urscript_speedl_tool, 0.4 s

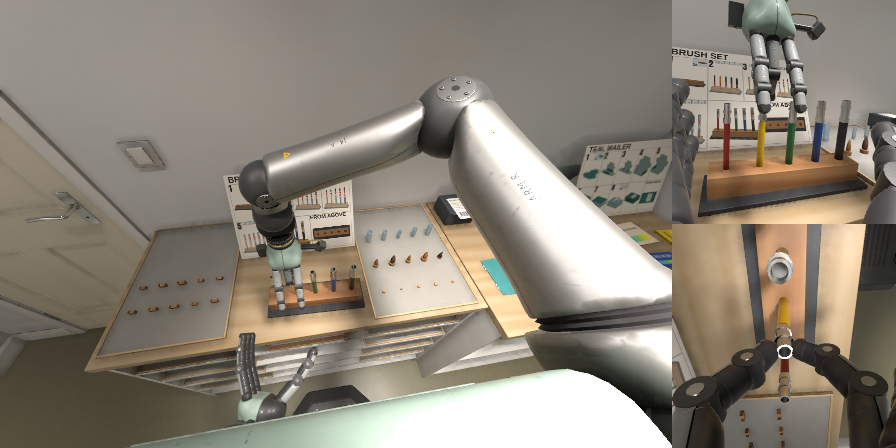R -118 531 299, 0 100 0, 15 0 -99, 7, tips 0 -13 145, 23 90 138, 0 12 147, -23 90 139. L -123 536 122, 19 -31 93, 98 0 -20, 126, tips 0 76 145, 23 -74 147, 0 -74 147, -23 -74 147. Base. Head -8 48. Camera 700, 0 74 67, 100 0 0

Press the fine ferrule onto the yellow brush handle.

speedl(in_tool([0.000, 0.000, 0.011, 0.00, 0.00, 0.00]), a=5) # right
rq_move(255) # right
set_thumb([0.000, 0.000, 0.000]) # right
set_index([0.000, 0.000, 0.000]) # right
set_middle([0.000, 0.000, 0.000]) # right
set_ring([0.000, 0.000, 0.000]) # right
speedl(in_tool([0.000, 0.000, 0.000, 0.00, 0.00, 0.00]), a=5) # left
rq_move(0) # left
set_thumb([0.000, 0.000, 0.000]) # left
set_index([0.000, 0.000, 0.000]) # left
set_middle([0.000, 0.000, 0.000]) # left
set_ring([0.000, 0.000, 0.000]) # left
set_base([0.000, 0.000, 0.000])
set_head([0.00, 0.00])
